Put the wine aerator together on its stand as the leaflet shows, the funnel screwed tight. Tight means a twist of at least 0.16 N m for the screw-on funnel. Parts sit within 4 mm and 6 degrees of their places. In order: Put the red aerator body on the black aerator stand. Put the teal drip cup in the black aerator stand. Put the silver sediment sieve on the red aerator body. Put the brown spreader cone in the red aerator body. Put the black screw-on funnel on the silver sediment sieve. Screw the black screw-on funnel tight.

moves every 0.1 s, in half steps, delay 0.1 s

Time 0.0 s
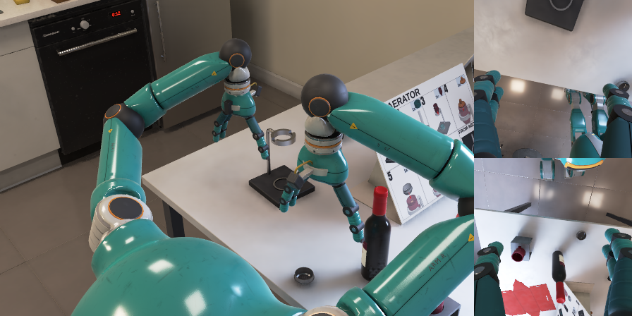C532 R528662455500600500425500566126t500425646i512574647m488574647e588640428 L492687561500600500575500434126t500575645i512426647m488426647e427661547

hold
R503500501
R506500500503502501500e507494484
R513502499508506503500e514494466
R520504501510508504500e521498457
R530506501516510507500
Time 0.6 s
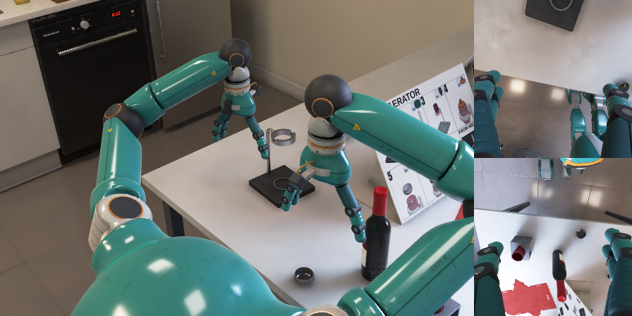C532 R530662456499600503426497568126t500425646i512574647m488574647e589639424 L492687562500600500575500434126t500575645i512426647m488426647e427661547

R538504502521512509500
R542508503522516511500
R543506500522516511500
R540506499521516509500e528524424
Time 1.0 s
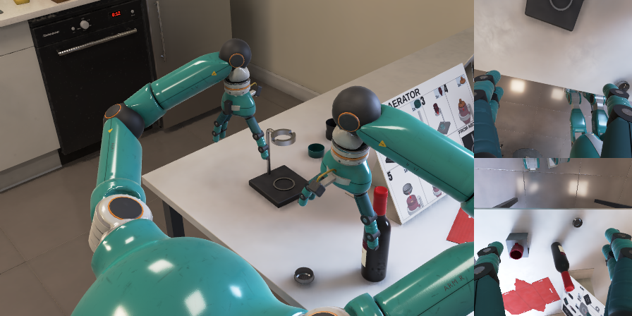C532 R537664456494598517434483573126t500425646i512574647m488574647e596643412 L492688561500600500575500434126t500575645i512426647m488426647e426661547

R541506501521516509500
R541506501523516510500
R542508503523514510500
R542508503522514511500e509536427
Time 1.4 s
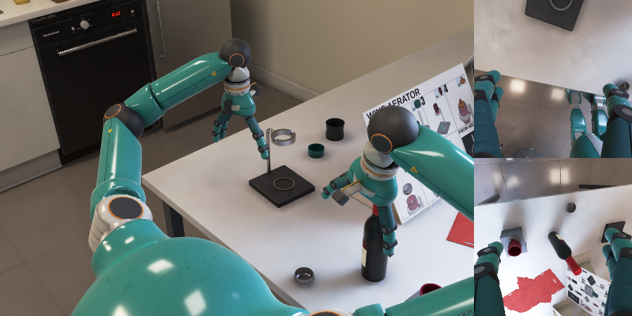C532 R546665457490593534445466576126t500425646i512574647m488574647e601649396 L492687561500600500575500434126t500575645i512426647m488426647e426661547

R541508501522516511500
R541508501522516511500
R541506501523516508500
R537508500521514509500
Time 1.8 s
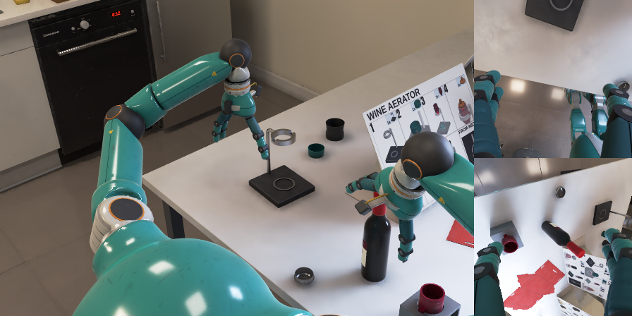C532 R555666458487585551457449575126t500425646i512574647m488574647e602656378 L492687561500600500575500434126t500575645i512426647m488426647e427662547

R530506501516512507500
R520504501510508504500e487502456
R512502502508504503500e495508478
R507502501
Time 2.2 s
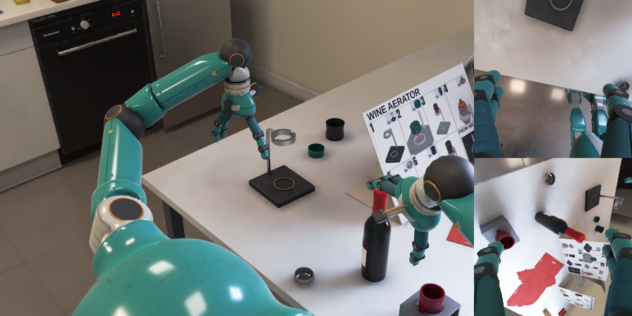C532 R562667458488578562466438571126t500425646i512574647m488574647e598657362 L492687561500600500575500434126t500575645i512426647m488426647e427662547

R504502500500502500500
R502502499500502500500
hold
hold
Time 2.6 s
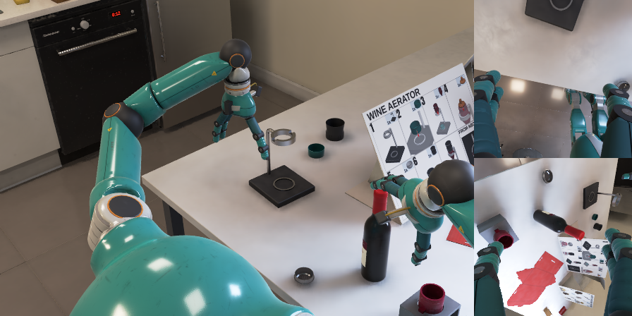C532 R563668458488577563468437570126t500425646i512574647m488574647e598657361 L492688561500600500575500434126t500575645i512426647m488426647e426661547

hold
R503500501498502501500
R504502500496504501500t500501500
R507502501494508502500t500505502i500497501m500497501
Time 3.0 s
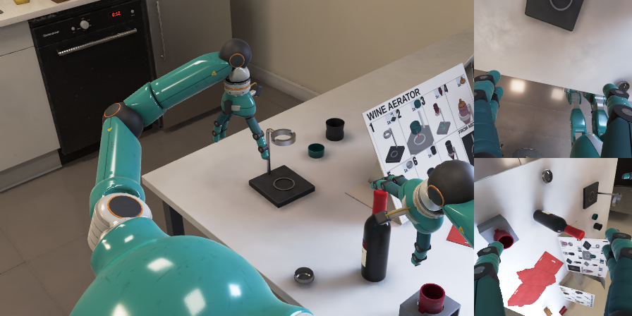C532 R563668458489577563468437571126t500425646i512574647m488574647e598657361 L492687561500600500575500434126t500575645i512426647m488426647e426661547

R512504502493512505500t500503500i500497500m500497500
R514506503490518506500t500508502i500494502m500494502
R519510503486520508500t500501499i500499499m500499499
R521510504486522508500t500504501i500497501m500497501
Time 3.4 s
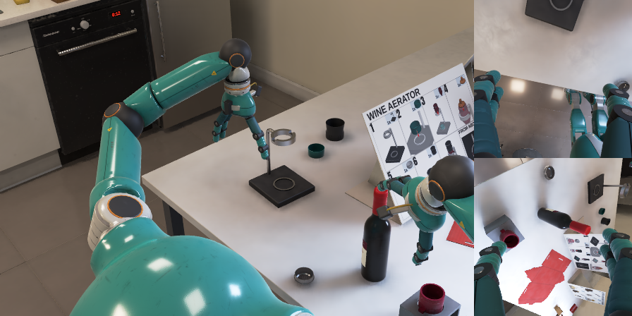C532 R566669458492580559477440577123t500430647i512570647m488570647e599657364 L492687561500600500575500434126t500575645i512426647m488426647e426661547

R521512504486522508500t500513503i500489503m500489503
R519512503485522506500t500501500i500500499m500500499
R519514503485524506500t500508501i500494501m500494501
R517516504486522508500t500494497i500504498m500504498
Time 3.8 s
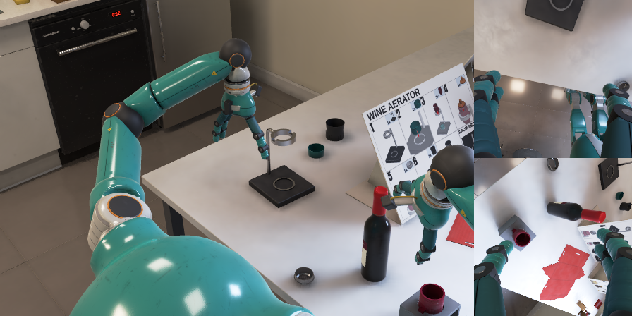C532 R570671459496586551494449586107t500439649i512563649m488563649e601658370 L492687561500600500575500434126t500575645i512426647m488426647e426661547

R517518504486522508500t500500499i500500499m500500499
R517520504486522508500t500513501i500490501m500490501
R517520504486522508500t500501499i500498499m500498499
R516520502486522508500t500498498i500499499m500499499
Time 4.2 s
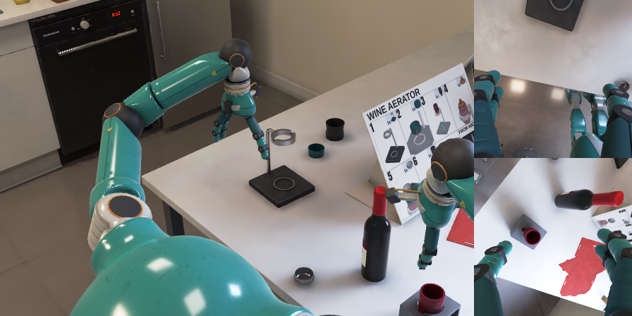C532 R574676459498591542512458590105t500440648i512562648m488562648e602658375 L492687561500600500575500434126t500575645i512426647m488426647e426661547

R514520503485522506500t500502499i500499500m500499500
R513520506485524506500t500519500i500487501m500487501
R512522504484522509500t500501499i500498499m500498499
R514524503486522508500i500504499m500504499
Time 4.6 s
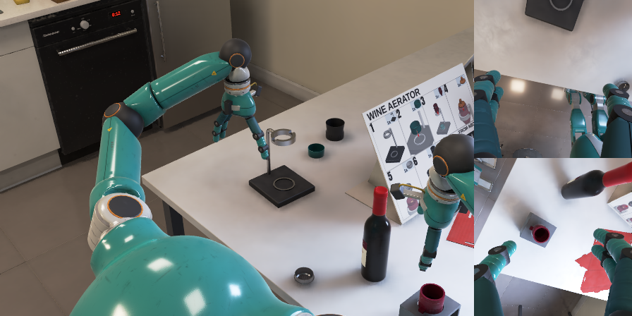C532 R577680460500595532530470591093t500447647i512557648m488557648e603659380 L492687561500600500575500434126t500575645i512426647m488426647e426661547

R512524504486522508500t500499499i500501499m500501499
R512524504486522508500t500498499i500499499m500499499
R510524504485522506500t500506500i500494500m500494500
R510526503486524503500t500499500i500499500m500499500
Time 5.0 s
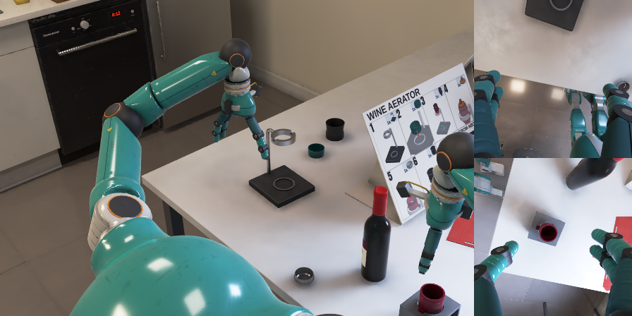C532 R580686460497598520548484586092t500446646i512555647m488555647e604661386 L492687561500600500575500434126t500575645i512426647m488426647e426661547

R508528503488524503500t500505500i500497500m500497500
R509530501487524501500t500516499i500489500m500489500e500496511
R510532503487524499500t500502500i500496500m500496500e499488507
R508532503488526498500t500498500i500498500m500498500 Le503504501
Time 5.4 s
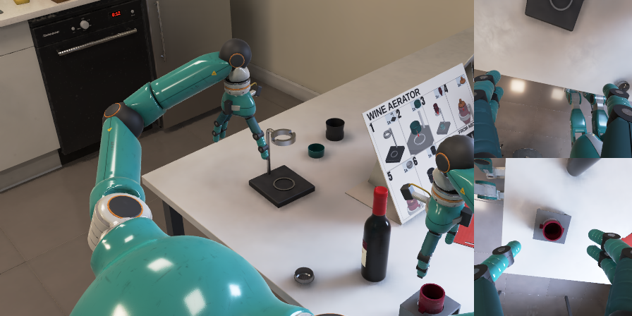C532 R582692461498599511562492578081t500452646i512551647m488551647e604662388 L492688561500600500575500434126t500575645i512426647m488426647e426661547

R505536502489524500500t500503500i500494500m500494500e501504513
R504536500489520500500t500498500i500499500m500499500
R505518502493516499500t500502500i500496500m500496500
R503518501494510500500t500497500i500502500m500502500
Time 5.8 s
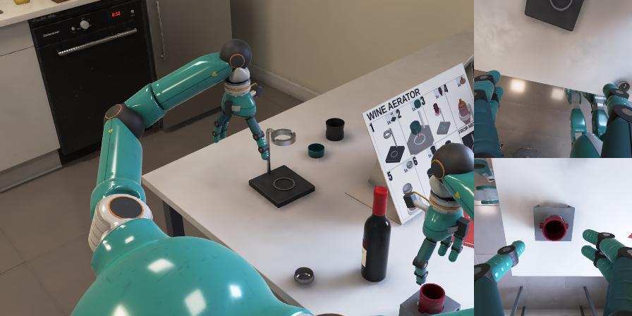C532 R584699461500600503575498567073t500455646i512545647m488545647e604662391 L493687562500600500575500434126t500575645i512426647m488426647e427662547

R503510501496506501500
hold
R500502500500502500500
hold
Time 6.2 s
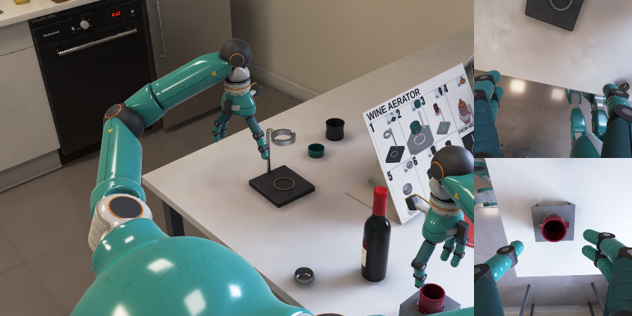C532 R584701461500600500578500562077t500453646i512546647m488546647e604663392 L492687561500600500575500434126t500575645i512426647m488426647e427661547

hold
R500502500
R500506500
R500516500t500505500i500497500m500497500
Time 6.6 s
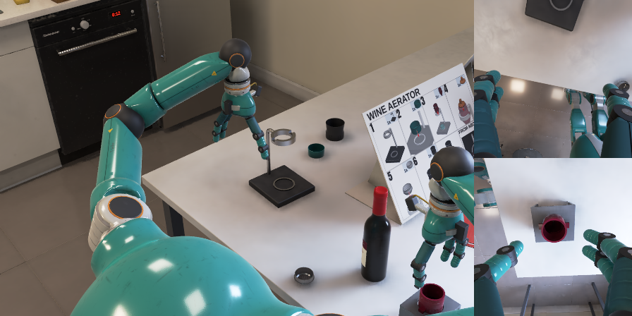C532 R584702461500600500578500562077t500452646i512547647m488547647e604663392 L492687561500600500575500434126t500575645i512426647m488426647e427661547

R500524500t500503500
R500532500t500506500i500496500m500496500
R500538500t500516498i500488499m500488499
R500542500t500502500i500498500m500498500
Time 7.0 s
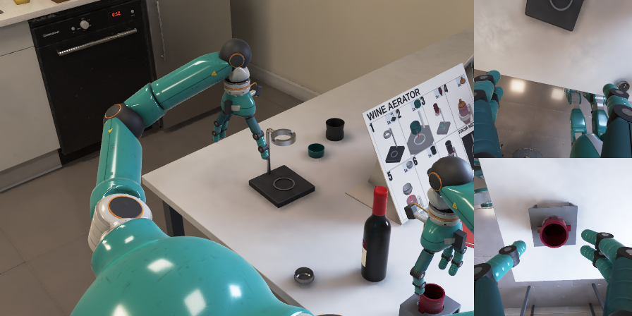C532 R584708461500600500578500562068t500458646i512543647m488543647e605665391 L492687561500600500575500434126t500575645i512426647m488426647e427661547

R500542500t500508499i500492499m500492499
R500534500t500494501i500502500m500502500
R500526500t500496500
R500518500
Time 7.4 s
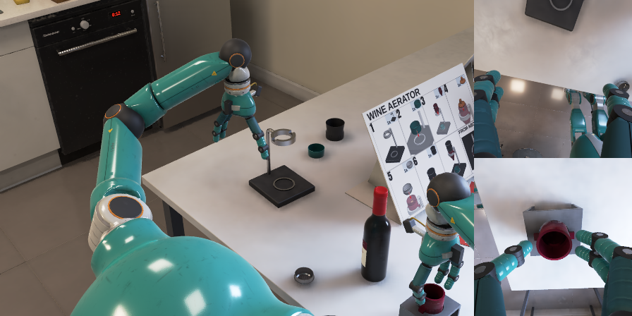C532 R584716461500600500578500562058t500462646i512538647m488538647e605669390 L492687561500600500575500434126t500575645i512426647m488426647e427662547

R500512500
hold
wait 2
Rt500505500i500495500m500495500
hold
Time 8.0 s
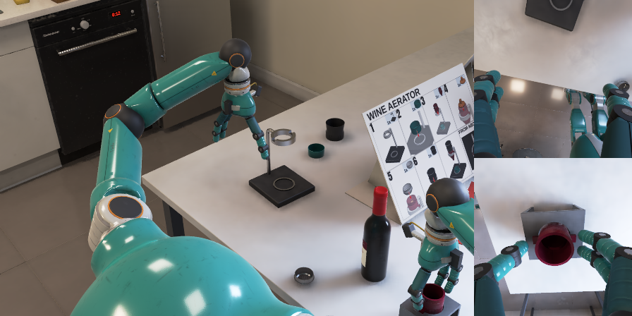C532 R584718461500600500578500562063t500459645i512540647m488540647e605670390 L492687561500600500575500434126t500575645i512426647m488426647e427661547

Rt500505500i500495500m500495500
Rt500505500i500495500m500495500
Rt500505500i500495500m500495500
Rt500505500i500495500m500495500
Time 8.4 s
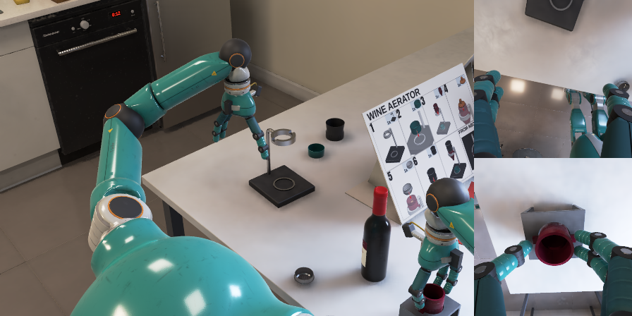C532 R584718461500600500578500562052t500465645i512534647m488534647e605670390 L492687561500600500575500434126t500575645i512426647m488426647e427661547

Rt500505500i500495500m500495500
Rt500505500i500495500m500495500
Rt500505500i500495500m500495500
Rt500503499i500497499m500497499
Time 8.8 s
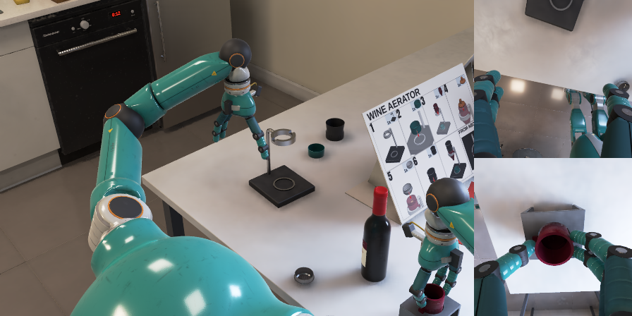C532 R584718461500600500578500562041t500470646i512529647m488529647e605670390 L492687561500600500575500434126t500575645i512426647m488426647e427661547

Rt500510497i500492498m500492498
Rt500518494i500487496m500486496
Rt500520494i500485496m500485496
Rt500520494i500485496m500484496
hold
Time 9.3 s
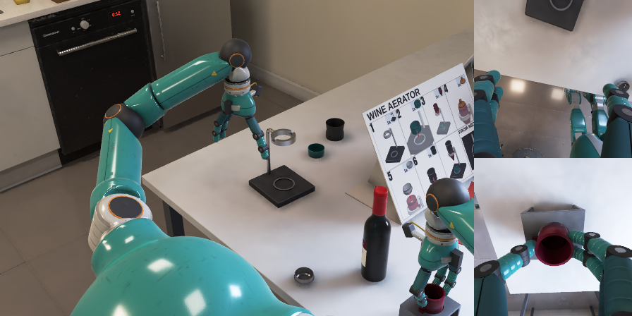C532 R584718461500600500578500562038t500472645i512527646m488528647e605670390 L492687561500600500575500434126t500575645i512426647m488426647e427661547

Rt500513496i500489497m500488497
hold
R500496500
R500490500t500515496
R500480500t500517495i500487497m500486496
R500470500t500519494i500486496m500484496
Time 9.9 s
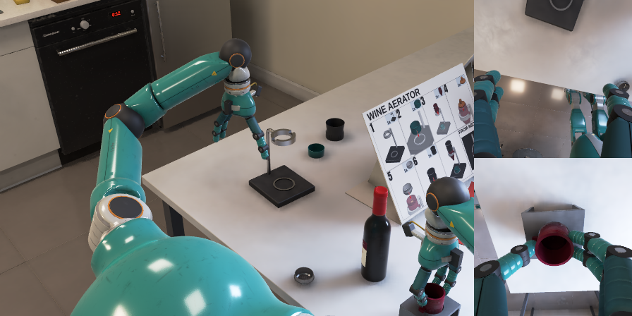C532 R584717461500600500578500562038t500472645i512527646m488528647e605670390 L492687561500600500575500434126t500575645i512426647m488426647e427661547

R500456500i500485496
R500444500
R500436500e497468508
R500432500e495454504
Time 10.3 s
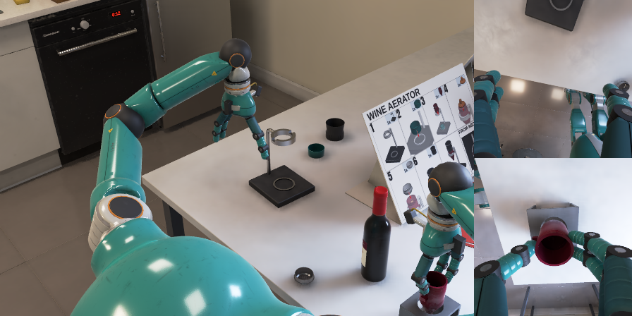C532 R584708461500600500578500562038t500472645i512527646m488528646e605666391 L492687561500600500575500434126t500575645i512426647m488426647e427661547

R499434498
R497442497500502500500e494462502
R491448495e493458499 Le500500500
R485454489500504500500
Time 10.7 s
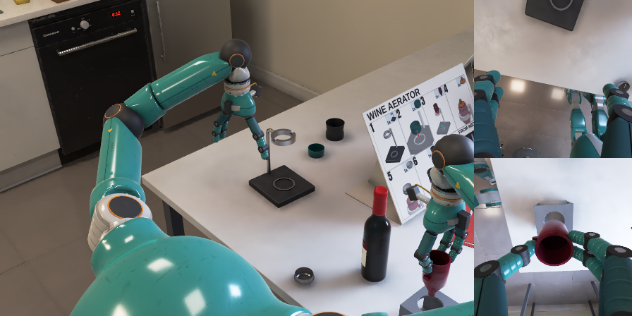C532 R584694461500600500579500562038t500472645i512527646m488528646e603658392 L492687561500600500575500434126t500575645i512426647m488426647e426661547

R475460482498504501500
R467456477500504500500e490464487
R460460471500504500500e487458479 Le500500500
R452464466500504500500
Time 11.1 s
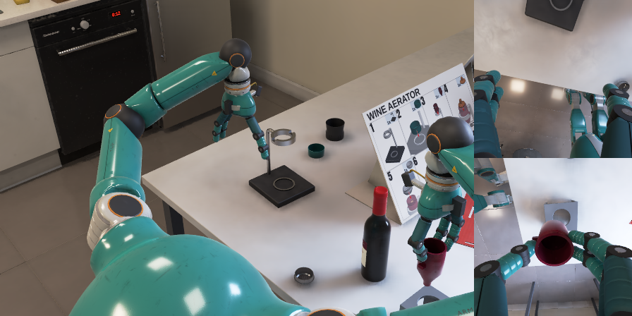C532 R579684457500600500580500560038t500472645i512527646m488528646e602650390 L493688562500600500575500434126t500575645i512426647m488426647e427662547

R443466460500504500500
R436474454498504501500
R437480456498504501500
R446486463e493480488
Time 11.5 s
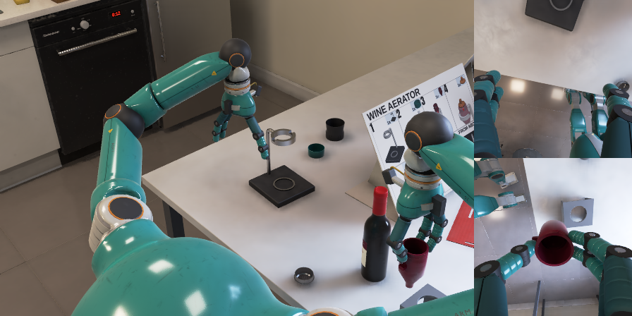C532 R567677449500600500582500557038t500472645i512527646m488528646e600645387 L492687561500600500575500434126t500575645i512426647m488426647e427662547

R460490471500502500500
R475494480
R485498491499502503500
hold
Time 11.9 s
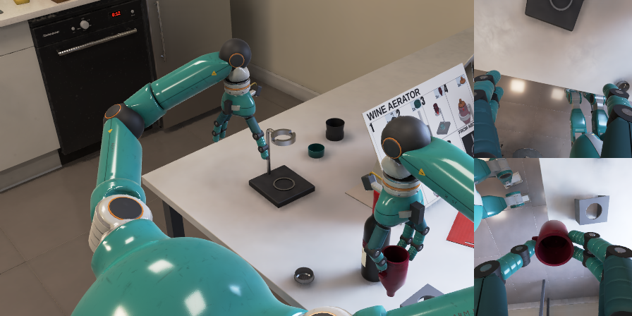C532 R558675442501600500583499556038t500472645i512527646m488528646e599641385 L492687561500600500575500434126t500575645i512426647m488426647e427662547

hold
hold
hold
B501503500
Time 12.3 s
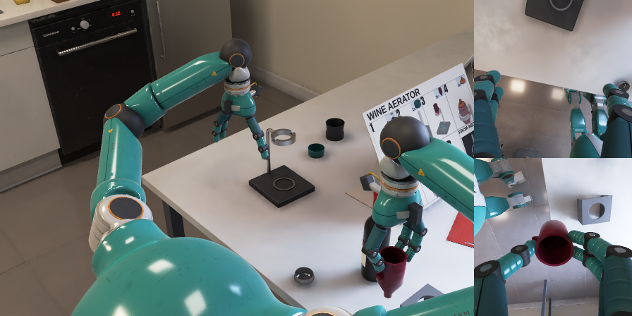C532 R557675442500600500584500555038t500472645i512527646m488528646e599641385 L492687561500600500575500434126t500575645i512426647m488426647e427662547

B504507500
B506512500
B509517500
B511522500
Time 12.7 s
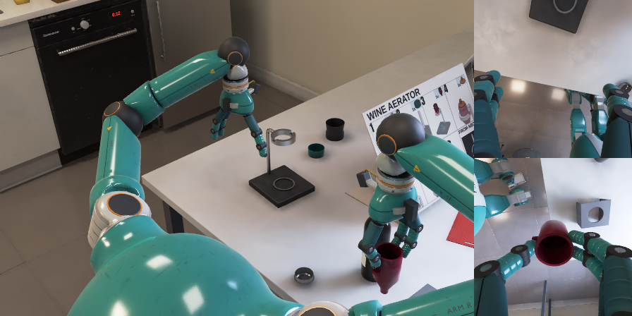C532 R555675445500600500584500555038t500472645i512527646m488528646e597641388 L491687565500600500575500434126t500575645i512426647m488426647e425661550

B513526500
B514529500
B516531500
B517534500
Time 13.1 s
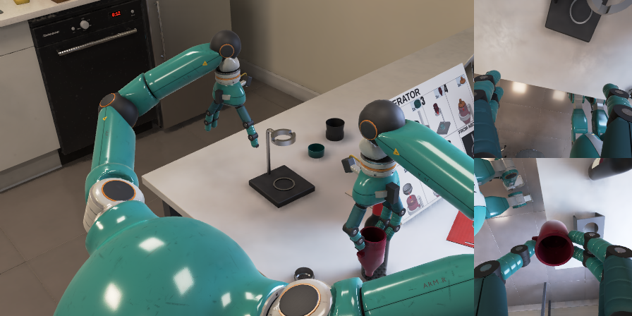C532 R550675458500600500584500555038t500472645i512527646m488528646e593641399 L486687577500600500575500434126t500575645i512426647m488426647e421662561

B518536500
B518536500
B518536500
B518536500
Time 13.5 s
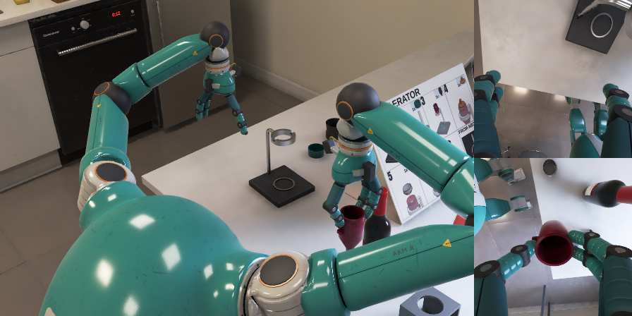C532 R544675474500600500584500555038t500472645i512527646m488528646e586641415 L479688594500600500575500434126t500575645i512426647m488426647e414662577

B518535500
B517533500
B515530500
B513527500
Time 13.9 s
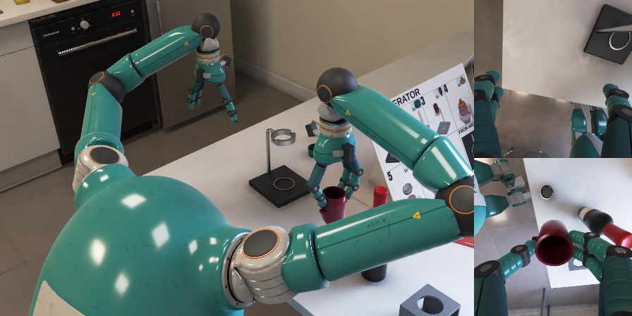C532 R538675490500600500584500555038t500472645i512527646m488528646e580641431 L473688610500600500575500434126t500575645i512426647m488426647e408662593

B512523500
B510519499
B507514500
B505509500
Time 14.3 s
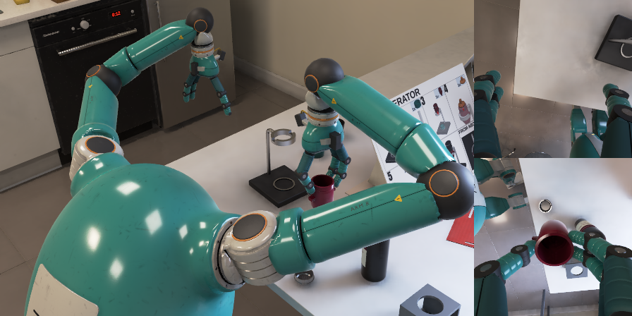C532 R533675501500600500584500555038t500472645i512527646m488528646e575641444 L469688620500600500575500434126t500575645i512426647m488426647e403662606

B502505500
hold
hold
hold
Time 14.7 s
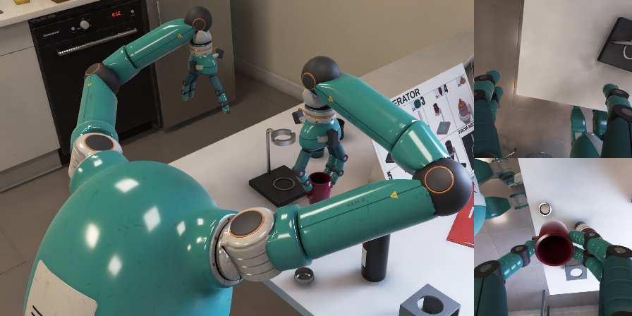C532 R533675501500600500584500555038t500472645i512527646m488528646e575641445 L468688621500600500575500434126t500575645i512426647m488426647e403662607

hold
hold
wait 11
L501500502500498500500
L503500501499494498500t500499500i500501500m500501500e497492497
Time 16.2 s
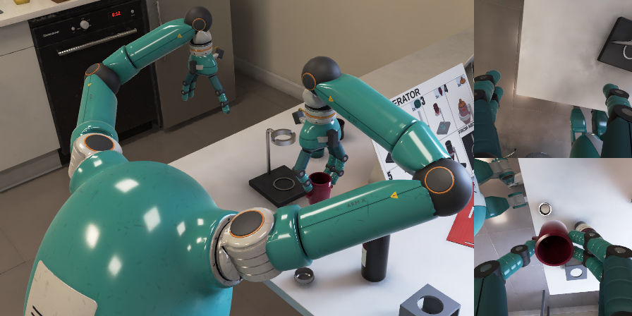C532 R533675501500600500584500555038t500472645i512527646m488528646e575641445 L468687621500600500575500434126t500575645i512426647m488426647e403662607

Re500500500 L505500502497488497500e492484497
L507502506496482495500t500499500e490480496
L508508510495476493500t500495501i500503501m500503501e495490498
Re498498501 L513492512496472489500t500498500i500502500m500502500e491480495
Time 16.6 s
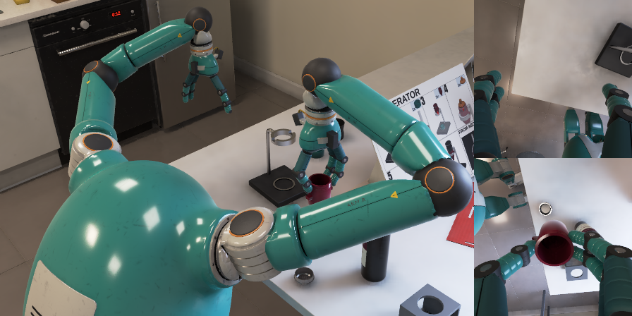C532 R533676501500600499584501555038t500472645i512527646m488528646e575641445 L469689622501600498580497441126t500574646i512427647m488427647e402660607

L515506509493470492500t500494502i500505502m500505502
L516504509494468491500t500500499i500502499m500502499
L519502510494470490500t500495501i500503501m500503501
L518508508494470491500t500500499i500500499m500500499
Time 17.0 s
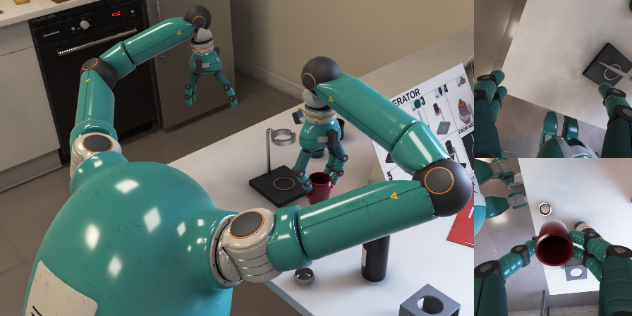C532 R533675501500600500584500555038t500472645i512527646m488528646e574641445 L473688624510599495591489460121t500569647i512431648m488431648e401657606

L521508509494468491500t500497501i500502501m500502501
L521508509494468491500t500491502i500508502m500508502
L520510507494470491500t500499500i500501500m500501500
L520510507494470491500t500493501i500505501m500505501
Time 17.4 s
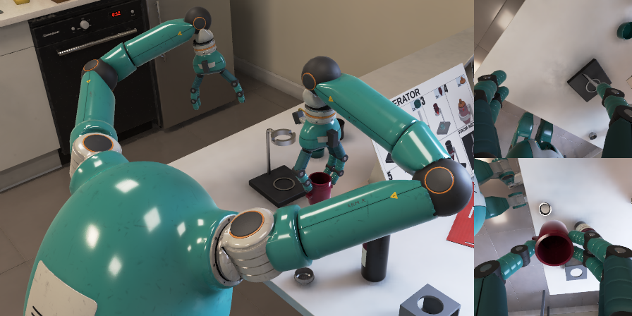C532 R533675501500600500584500555038t500472645i512527646m488528646e574641445 L477690626517598493597482484114t500565647i512434648m488434648e401659606

L522510506494470490500t500503499i500497499m500497499
L525510507494468490500t500494501i500504501m500504501
L525510507493468492500t500504498i500498498m500498498
L524512506494470491500t500497500i500501500m500501500
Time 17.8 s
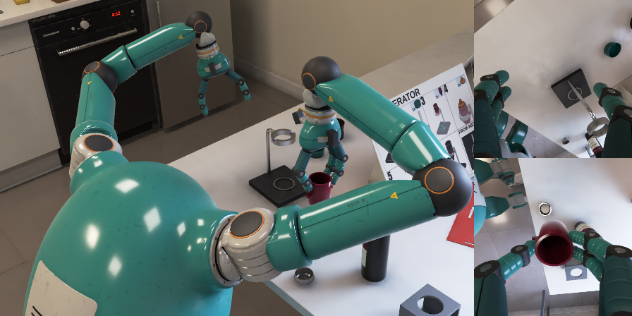C532 R533675501500600500584500555038t500472645i512527646m488528646e574641445 L483692627526596494596474511107t500561648i512437649m488437649e402661607

L524514506494470491500t500488500i500508501m500508501
L524512506494470491500t500500499i500498499m500498499
L528512506494470490500t500497500i500503500m500503500e500502500
L528514506494468490500t500507498i500497498m500497498
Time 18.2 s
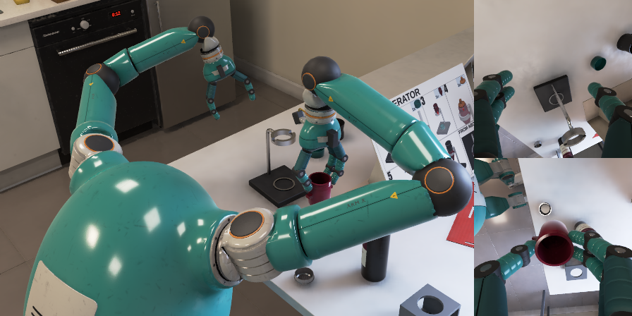C532 R533675501500600500584500555038t500472645i512527646m488528646e574641445 L489695629534594496589470534101t500557647i512439648m488439648e402662607

L527514504494468491500t500500499i500500499m500500499
L527516504493470492500t500492500i500505500m500505500
L528512506492470490500t500499500i500499500m500499500
L529514508492470490500t500495500i500504500m500504500
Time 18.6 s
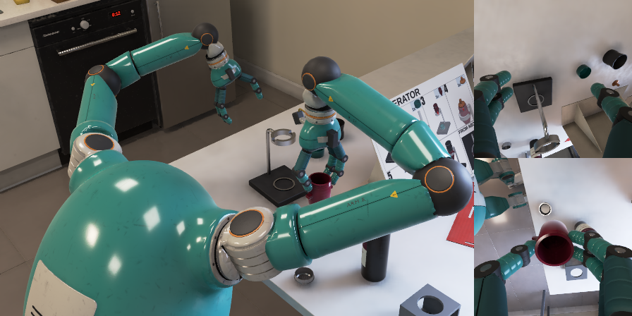C532 R533675501500600500584500555038t500472645i512527646m488528646e574641444 L495698630540592500576467555097t500555646i512441647m488441647e403664607

L531514507490472491500t500505499i500500499m500500499
L533516506485474491500t500498500i500503500m500503500
L532518504483474490500t500503499i500501499m500501499
L534520504483474490500t500495500i500504500m500504500
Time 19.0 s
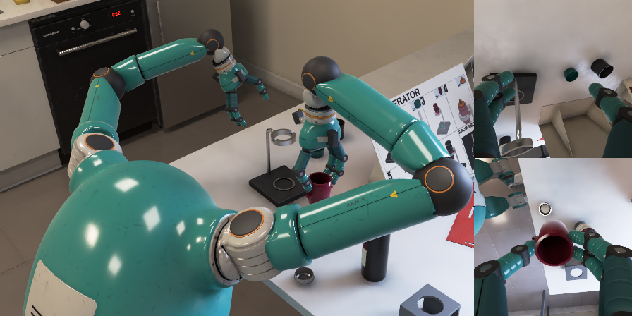C532 R533675501500600500584500555038t500472645i512527646m488528646e574641444 L502701631545589501562467571097t500556646i512442647m488442647e406666608

L537522500485474489500t500501500i500502500m500502500
L538524502485474489500t500495500i500504500m500504500
L539524501483474490500t500501500i500501500m500501500
L539524501483474490500t500495500i500505500m500505500
